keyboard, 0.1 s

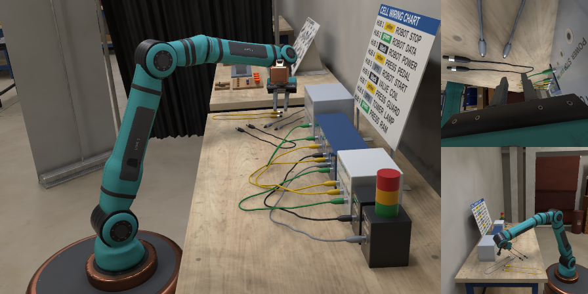R 184 521 1670, -17 71 -69, 97 0 -24, 29. Base. Camera 608, -3 37 93, 100 8 0

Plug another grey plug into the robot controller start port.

> a1 f6 w3 e3
